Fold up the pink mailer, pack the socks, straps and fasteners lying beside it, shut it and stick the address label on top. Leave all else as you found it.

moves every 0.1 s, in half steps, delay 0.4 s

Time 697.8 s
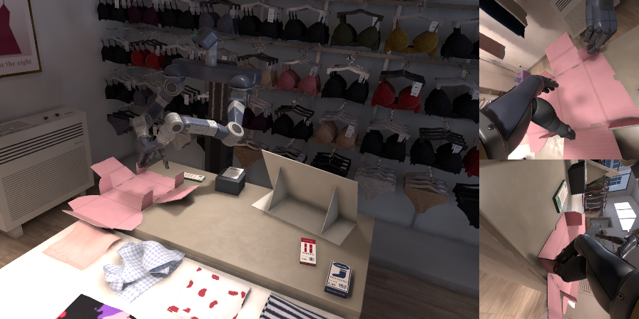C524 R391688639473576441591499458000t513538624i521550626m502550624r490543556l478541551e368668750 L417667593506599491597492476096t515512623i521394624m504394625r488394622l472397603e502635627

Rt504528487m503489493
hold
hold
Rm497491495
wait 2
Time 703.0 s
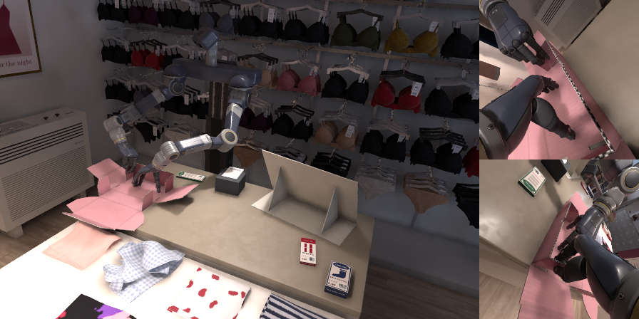C524 R379687615491597480589499455000t511538624i524548625m503552624r490543556l478541551e357647710 L408697596493599486590500456096t515513623i521397625m504393625r488394622l472397603e495647633

Rt501489500i500514500m500512500r500498503l501499504
Rt501482500i500523500m500517500r500499503l500499503
Rt501486500m499516500r500498507l501498506 Lm503506502
Ri499513499r500500504l500500503
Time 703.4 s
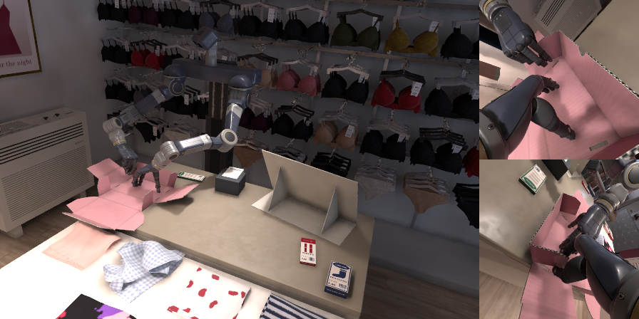C524 R379689615491598480589499455003t514536624i525552626m507555625r490543556l478541551e357647710 L408697596493599486590500456096t515512623i521398625m505394625r488394622l472397603e495647633

Rt500498500r500500504l500500503
R502500501r500500502l500500502
Rm500500501r500500502 Lm502506501
hold
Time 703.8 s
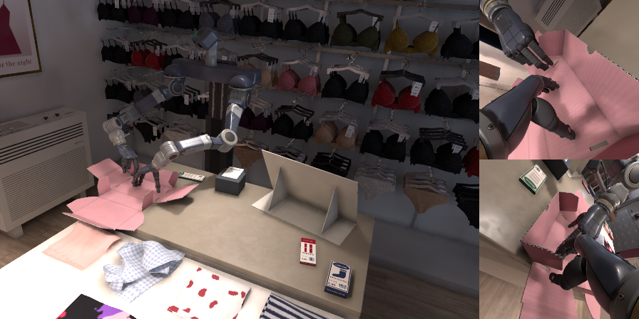C524 R379689615491598480589499455038t515519624i524572626m507573625r490541561l478539556e356646710 L408697596493599486590500456096t515512623i521398625m505394625r488394622l472397603e495647633

R502496501i500499500r500499501l501500501
R501476502
R501452504r500499501 L512526502
R500438506
R497434503495500503500
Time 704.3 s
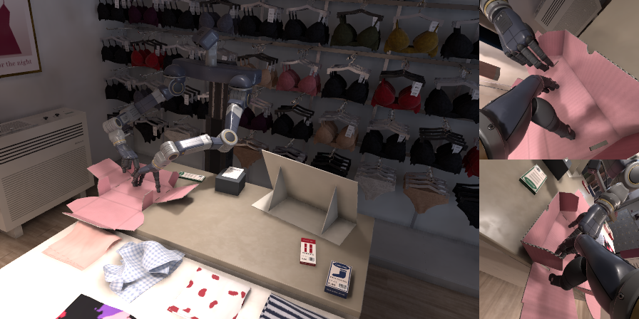C524 R379689616491598480589500455043t515518624i524576626m507575626r490541565l478539558e356646710 L408697596493599486590500456096t515512623i521398625m505394625r488394622l472397603e495647633

R485444481483500509500 Lm502505501
R473458452468500517500e494488500
R466476433456500522500e501502502 Lm502505502
R462490426451500525500e510518503
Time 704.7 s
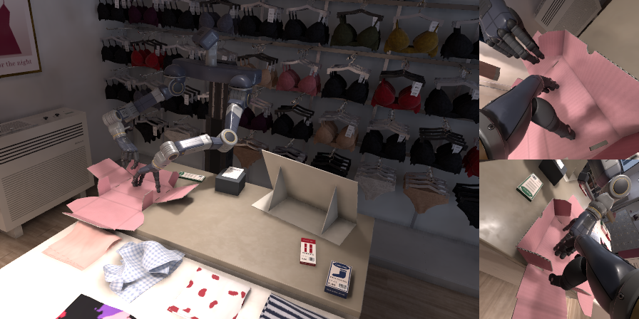C524 R379678617490597480589499455042t515518624i524575626m507575626r490540566l479539559e355644710 L408697596493599486590500455096t515512623i521398625m505394625r488394622l472397603e495647633

R459506427453500523500e517528499 Li501511503m501505502
R462518432460500521500e521530494
R472528448475500513500e521522486
R483534466490500505500e518512482
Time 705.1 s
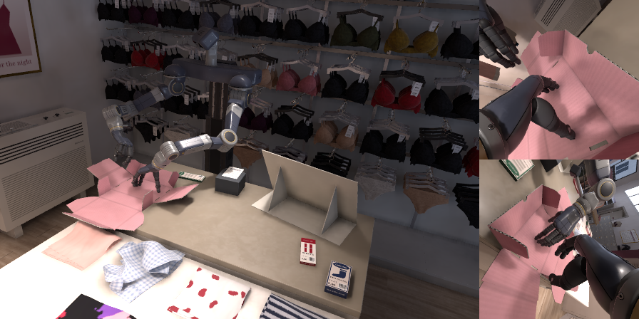C524 R372670605478587455589499455042t515518624i524575626m507575626r490540566l479539559e353642710 L408697596493599486590500455096t515512623i521398625m505394625r488394622l472397603e495647633

R493524481
hold
Li502510502m501504501
hold
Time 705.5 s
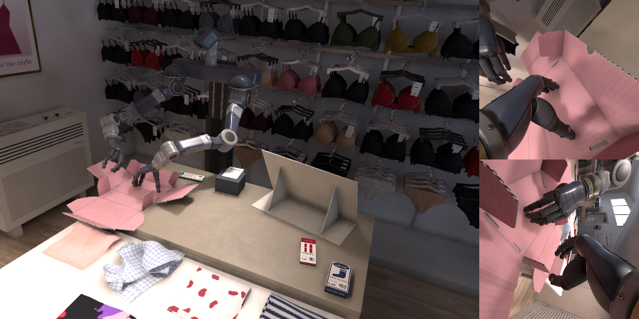C524 R364673591469570436589499455042t515518624i524575626m507575626r490540566l479539559e357647709 L408697596493599486589500455096t515512623i520399626m504394625r488394622l472397603e495647633

Li502509502
hold
R501500498 Li502510502
hold
R501500498
Li502511502
hold
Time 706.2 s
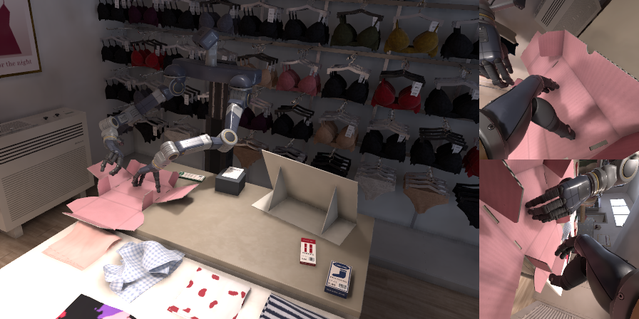C524 R364675590469570436589499455042t515518624i524575626m507575626r490540566l479539559e358647708 L408697596493599486589500455096t515512623i520398625m504394625r488394622l472397603e495647633

Li502512503
Li502510502
hold
Li502510502
Lm500504501
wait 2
Li503511503
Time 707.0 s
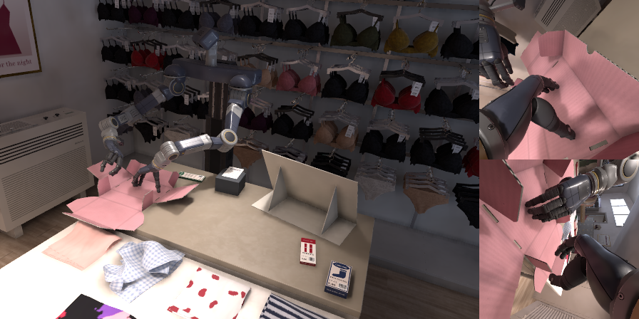C524 R364675590469570436589499455042t515518624i524575626m507575626r490540566l479539559e358647707 L408697596493599487589500455096t515512623i521398625m504394625r488394622l472397603e495647633

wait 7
R498512491m500499500
R493524481500498500500t500501500i500499500 Li504510502
R491528476500496500500t500505499i500497499m499497499r500500499l500500499
R490526478499496502500t500502500i500499500m500499500r500500501l500500501
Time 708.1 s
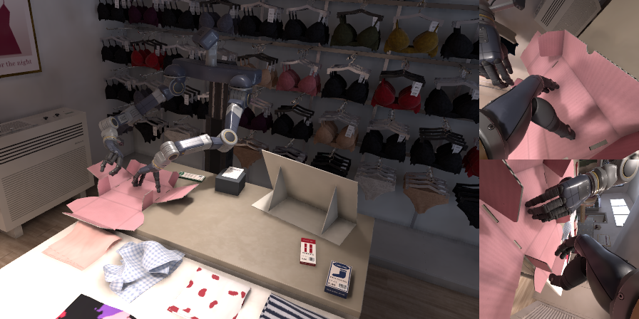C524 R364675590469570436589499455042t515518624i524575626m507575626r490540566l479539559e358647707 L408697596493599487589500455096t515512623i520398625m504394625r488394622l472397603e495647633

R492526479499496502500t500503500i500498500m500497500r501500500l500499500
R491526481t500500501i500500501m500499500r500500501l500500501 Li503511502
R491528481500496500500t500503500i500498500m500498500r500500499l501500500
R491526481t500499500i500500499m500501500r499500500 Li503512503
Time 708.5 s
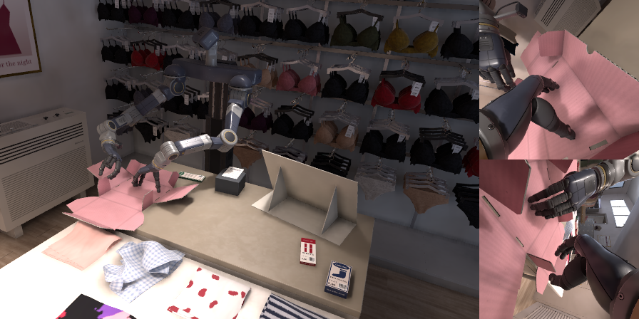C524 R363678587469570436590499456041t515519624i524574626m507574626r490540566l479539559e361647704 L408697596493599487589500455096t515512623i520398625m504394625r488394622l472397603e495647633

R496514486t500499500i500500499m500501500 Li503513503
Ri500501500 Li503512503
Li504511502
Rt500504500i500498501m500496500r501500500
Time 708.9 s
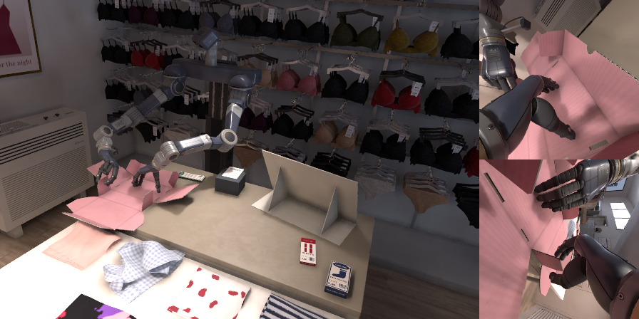C524 R360685582471570435591499459035t515522624i524572626m506572625r490540566l479539560e364646698 L408697596493599487589500455096t515512623i521398625m504394625r488394622l472397603e495647633

Rt500505500i500496500m500495500
Rt500505500i500495500m500495500 Li504512503
Rt500504500i500494500m500495500 Li503513503m499504501
Rt500504500i500495500m500495500 Li503512503
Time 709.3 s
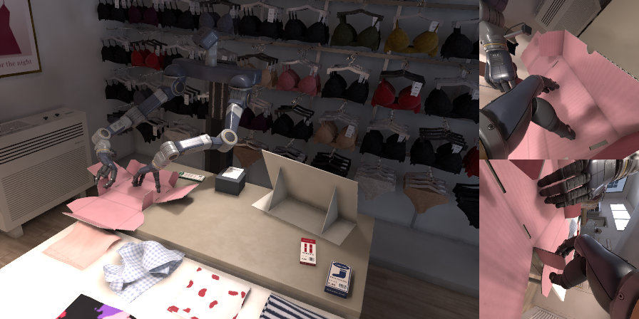C524 R359687580471570434592500460036t515521624i524572625m506573625r490540566l479539560e366645696 L408697596493599487589500455096t515512623i521398625m504394625r488394622l472397603e495647633

Rt500504500i500495500m500495500 Li504511502
Rt500504500i500495500m500495500
Rt500504500i500495500m500495500
Rt500504500i500494500m500495500
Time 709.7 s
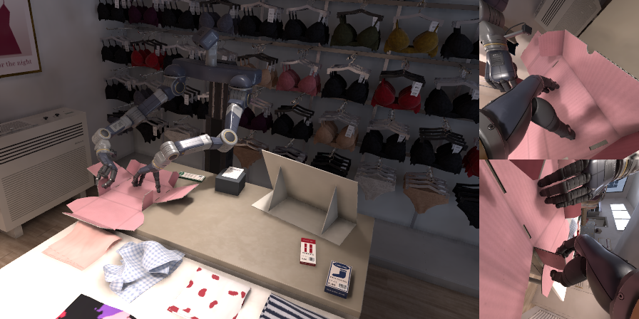C524 R359687580471570434592500460024t515527624i524566626m506566625r491540566l479539559e366645696 L408697596493599487589500455096t515512623i521398625m504394625r488394622l472397603e495647633

R502500501t500504500i500494500m500495500
Rt500504500i500494500m500495500
Rt500505500i500494500m500494500 Lm499503501
Rt500505500i500495500m500495500
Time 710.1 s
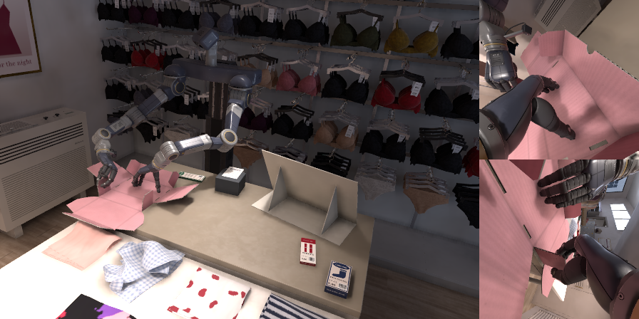C524 R359687580471570434592500460013t515532624i524560626m506559625r491540566l479539559e366646696 L408697596493599487589500455096t515512623i521398625m504394625r488394622l472397603e495647633

Rt500501499i500498499m500499499
Rt501511496i498493497m499496497r500500499l500500499
Rt502522490i497488494m499491494r500500497l500500497
R502500501t503531486i496487493m499488493
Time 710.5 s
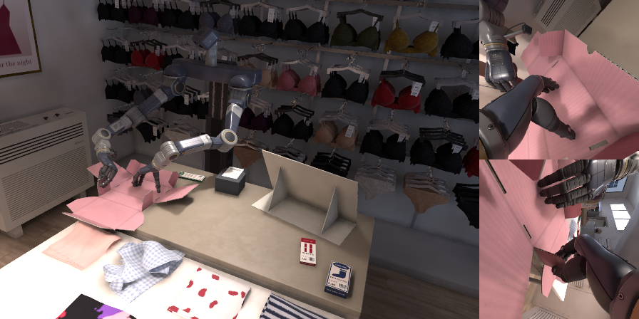C524 R359687580471570434592500460002t515536625i524554626m506553626r491540566l479539559e366646696 L408697596493599487589500455096t515512623i521398625m504394625r488394622l472397603e495647633

R506492508t503530486m499491495r500500497l501500497
R509484517498500501500i496487493r500500497 Lm498504502
R514480523t504528487i498486493l501500498
R518480524498500501500r499500497l500500498
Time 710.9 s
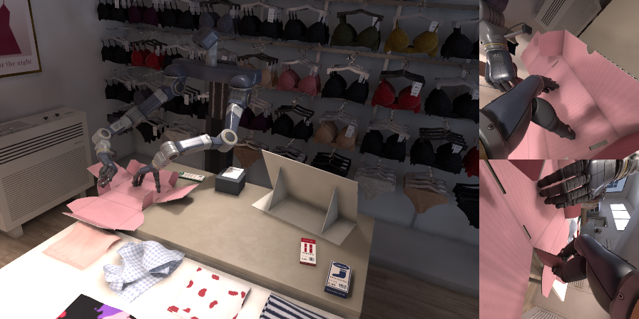C524 R360687580472570434592499460000t516537624i524551626m506549623r491540564l479539558e366646696 L408697596493599487590500455096t515512623i521398625m504394625r488394622l472397603e495647633

R520482525e486506527 Lm498503501
R520484525498500499500i496488494r500501497l500500498e486506525
R520484525498498499500
R519486527498498501500 Li501511503
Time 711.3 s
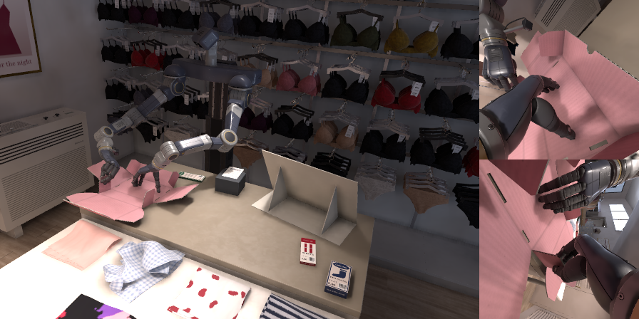C524 R361684583471569433591500460000t515538624i523551625m503549623r491540561l480539555e364648700 L408697596493599487589500455096t515512623i522398625m504394626r488394622l472397603e495647633

R520492529t504529486r499501499l500501499 Li500511503
R520496531498500499500
R518500531 Li499511502
R518506529500500500500i499489495r500501499l500501499 Li499511502
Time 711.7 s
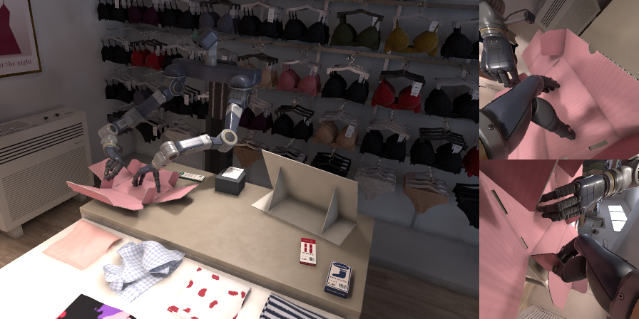C524 R364682588471567432592500460000t514537624i522550625m503549623r491540558l479539553e361650706 L408697596493599487589501455096t515512623i523398625m503393626r488394622l472397603e495647633

R518510529500500500500 Li498511502m501504500
R518512529500500500500
R516518530 Li498512503
R515524527500498500500
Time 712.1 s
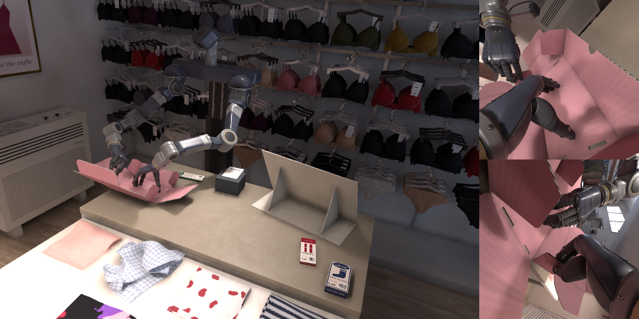C524 R367681594470565430592500460000t513538624i521550625m503550623r490541557l479540552e361654713 L408697596493599487589500454096t515512623i523397625m503393626r488394622l472397603e495647633

R515528526e507518525 Lm502503501
R516530524t506528487m502489494r500501499l500501500e506516523 Li498512502
R512524516502500499500e506510514
R505518506 Li497511502m503503501
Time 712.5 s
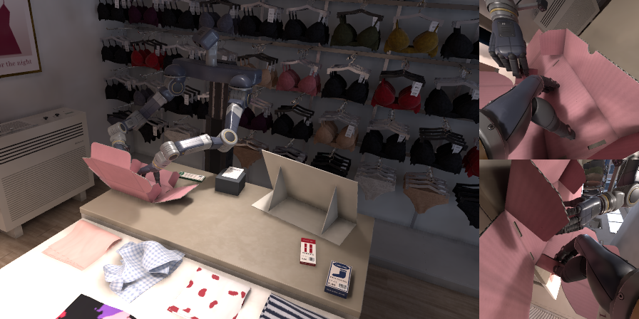C524 R370683600469563429591500459000t512538624i522551625m503550623r490542556l478541551e362658719 L408697596493599487589500454096t515512623i522397625m503394625r488394622l472397603e495647633

Li497512503
Lm503502501
Li497511502
Lm504502501
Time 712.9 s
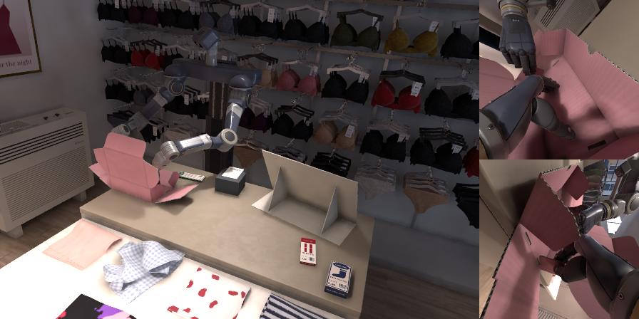C524 R372686604469562428591499460000t512539624i522551625m505550623r490543556l478542551e363661724 L408697597493599487589500454096t515512623i522397625m503395625r488394622l472397603e495647633

hold
Rt507527487i498487494
Li497512502
Li497512503m504501501
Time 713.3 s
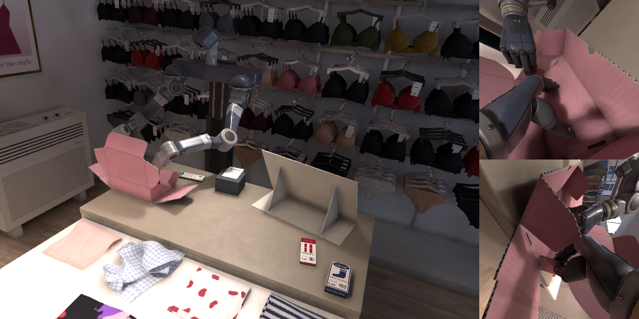C524 R372686604469562428591499460000t512539624i522551625m505550623r490543556l478542551e363661724 L408697597493599487589500454096t515512623i521398625m503395625r488394622l472397603e495646633

hold
hold
Rt507528487 Li498510502
hold
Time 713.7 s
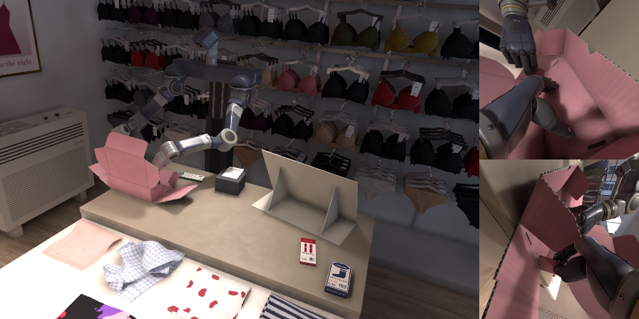C524 R372686604469562428591499460000t513538624i525550625m505550623r490543556l478542551e363661724 L408697596493599487589500454096t515512623i521398625m503394625r488394622l472397603e495646633

Li499509501
hold
R503516503502498501500t508528487 Li499509502
R506520508499498502500 Li499512503
R506522508499500502500 Li499513503
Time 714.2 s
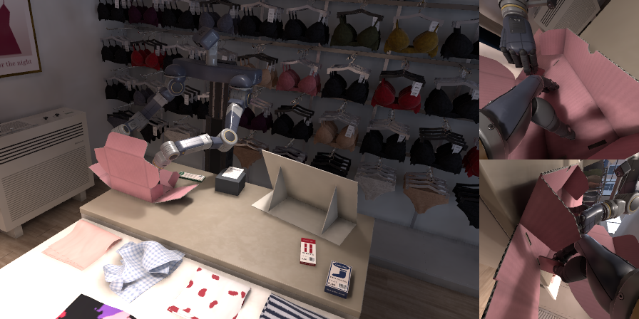C524 R372686604469562428591499459000t513538624i525550625m505550623r490543556l478542551e363661724 L408697596493599487589500455096t515512623i520398625m504394625r488394622l472397603e495646633

R506524508499500502500 Li499511502
R505522506 Lm503501501
R505518504502498499500 Li500510502
Rt509528487i495487494m500490495 Li500511502
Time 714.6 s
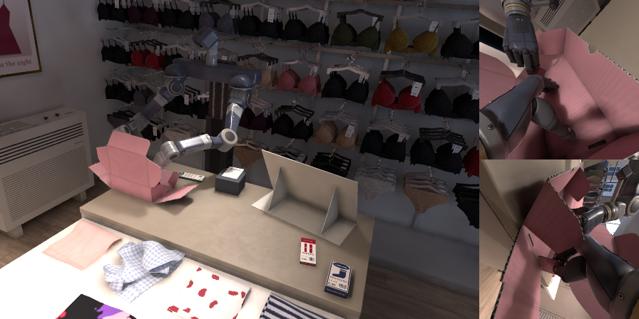C524 R372687604468560427592499460000t513538624i525550625m505550623r490543556l478542551e364663725 L408697596493599487589500455096t515512623i520398625m504394625r488394622l472397603e495647633

hold
hold
Li499512503m502500502
Rt510529486
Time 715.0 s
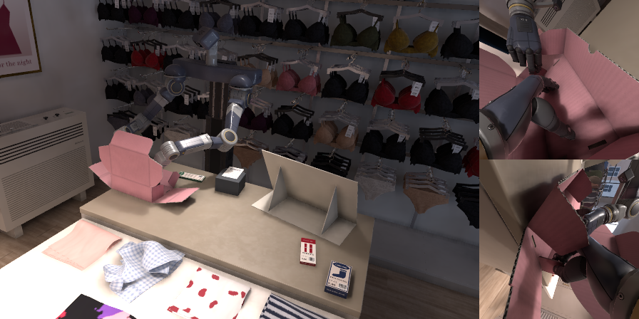C524 R372687605468558425592499460000t513538624i525550625m505550623r490543556l478542551e365664727 L408697596493599487589500455096t515512623i521398625m505394625r488394622l472397603e495646633

Li500511502
Li500509502m501500501
Li500508501
Rt511529486m497489494
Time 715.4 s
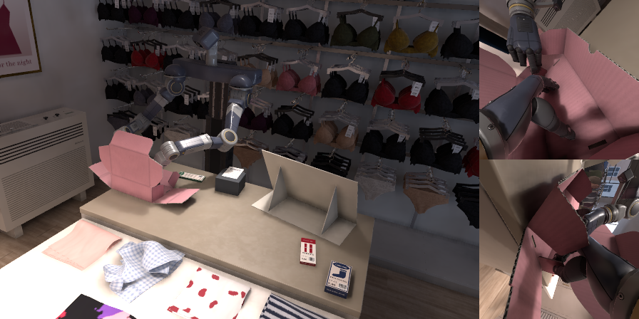C524 R372687605468558425592499460000t513538624i524550625m508550623r490543556l478542551e365664727 L408697596493599487589500455096t515512623i520399626m505394626r488394622l472397603e495647633

hold
Li501509502m500501500
hold
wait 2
L509500505495500490500t500496501i502513503m500506500r500503500l500501501
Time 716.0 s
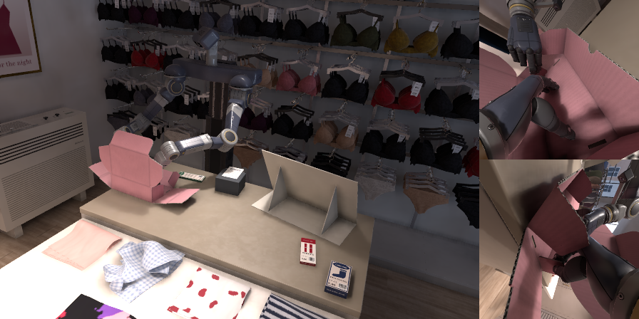C524 R372688605468558425592499460000t513538624i524551625m505550623r490543556l478542551e365664727 L408697596493599487589500455096t515512623i520400625m505393626r488394622l472397603e495647633

L510472509494500494500t500491501i501511502r500504500l500504502
L505444510493498502500t500492501i501503500m499505500r500505500e526490489
R503516503 L506426514489498507500t500493501i500498498m499508500r500508500l500505503e533488487
L523420522480500511500t500494500i500497498m499512500r500512500l500506503
L540418527470500516500t500492500i500502499m500512500r500512500l500508503
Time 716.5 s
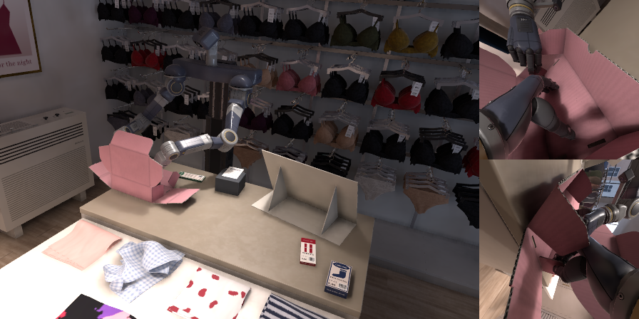C524 R373688605468558425592499460000t513538624i524551625m504550623r490543556l478542551e365664727 L409696596494599486589499455096t515512623i520402626m505395625r488394622l473397603e496647633

Rt512529486i496486493 L558434528460500521500t500493500i500504500m500505500r500506500l500506502
L570454530453500523500t500493500i500505500r500505500l500505501
L583482529449500524500t500498500i500501500m500502500r500502500l500504501e604574584
R503516503504500499500 L588506527448502526500t500496500i500504500m500505500r500505500l500504501e597588621
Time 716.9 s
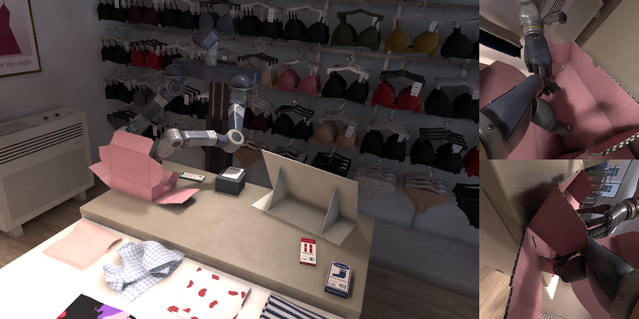C524 R372688605468558425592499460000t513538624i524551625m504550623r490543556l478542551e365664727 L411682599489597477590499456080t515501625i521407626m504406625r488405622l472404607e505647632

Ri493486493 L562528510458502521500t500496500i500505500e560576619
L522546488471500512500m500504500e521548584
L496558472483500507500i500501500m500501500
L487556467491500503500t500493500i500503500m500503500
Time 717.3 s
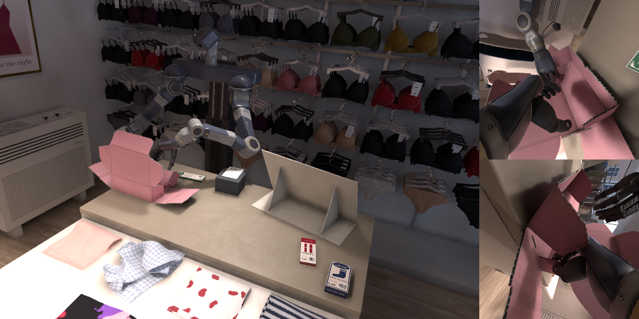C524 R372687605468558425592499460000t514538624i526550625m504549623r490543556l478542551e365664727 L426671604474580446590499456067t515493624i521411625m504411625r488413622l472412609e526659644

L485546468496500501500t500499500i500501500m500501500
L482538471498500501500t500501500i500501500
L484532470m500499500
Rt512530485i493485492 L487528469
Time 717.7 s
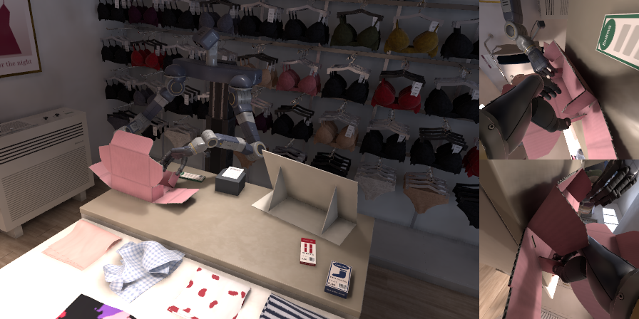C524 R372687605468558425591499460000t514538624i526550625m504550623r490543556l478542551e365664727 L433679602465561429590500456059t515490624i521416625m504417625r488416622l472414610e534671664

L488522469
L487516473
L488510478
L490508478
